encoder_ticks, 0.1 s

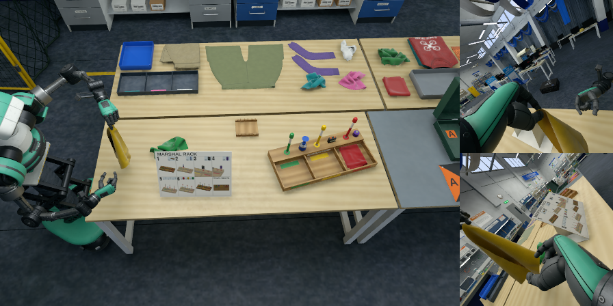R joints 10 18 9 110 89 -63 28, 494 -136 216, -3 99 -10, 100 3 0, 21, tips 15 22 125, 15 72 125, 6 44 74, -10 40 66, -21 39 59. L joints 108 45 -77 93 114 -49 -6, 543 20 425, 11 -43 -90, -53 74 -42, 0, tips 16 -39 124, 17 -52 124, 7 -45 63, -10 -43 56, -22 -42 51. Torso joints 260. Base. Camera 1101 -983 1725, 3 53 -84, 100 -4 0
2160,2249,2148,3300,3057,1334,2372,21,15,22,125,15,72,125,6,44,74,-10,40,66,-21,39,59,3281,2558,1166,3102,3348,1487,1985,0,16,-39,124,17,-52,124,7,-45,63,-10,-43,56,-22,-42,51,260,0,0,2048

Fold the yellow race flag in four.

2161,2247,2145,3296,3060,1334,2368,22,15,21,125,15,73,125,6,44,73,-10,40,66,-21,39,59,3272,2552,1177,3091,3365,1475,1956,0,20,-73,105,23,-21,105,6,-45,63,-10,-43,56,-21,-41,52,260,0,0,2048
